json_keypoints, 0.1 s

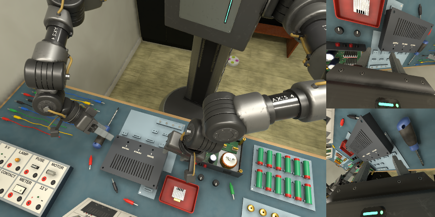R 645 -121 117, -18 53 -83, -27 -83 -48, 65. L 592 125 114, 6 -31 -95, 19 -93 32, 53. Base. Camera 777 200 719, -45 -28 -85, -50 86 -2
{"right": {"points": [666.3, -184.9, 216.2, 656.9, -85.8, 137.0, 633.6, -156.5, 96.5]}, "left": {"points": [584.8, 162.3, 227.6, 599.1, 91.0, 125.4, 585.0, 158.4, 102.2]}, "base": [0.0, 0.0, 0.000]}

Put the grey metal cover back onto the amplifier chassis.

{"right": {"points": [674.3, -174.3, 214.3, 661.4, -77.8, 132.8, 650.0, -149.1, 92.3]}, "left": {"points": [602.3, 158.7, 223.8, 619.0, 78.4, 128.2, 604.7, 147.6, 98.4]}}
